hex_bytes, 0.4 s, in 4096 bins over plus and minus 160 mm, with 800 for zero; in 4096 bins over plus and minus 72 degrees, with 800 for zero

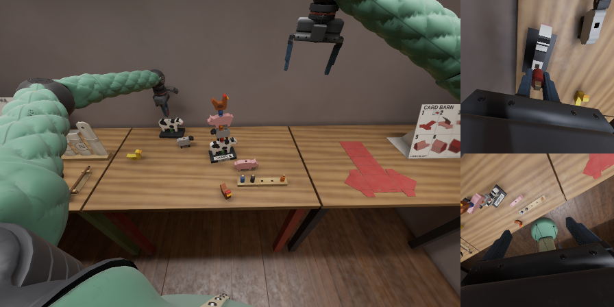R 236 194 572, 0 100 0, 96 0 -30, 110. L -387 576 930, 0 100 1, -5 1 -100, 21. Base. Camera 740, 0 70 71, 100 0 0

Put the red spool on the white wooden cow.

8008008008008008000007F87F98537FE80280FFF8800800800
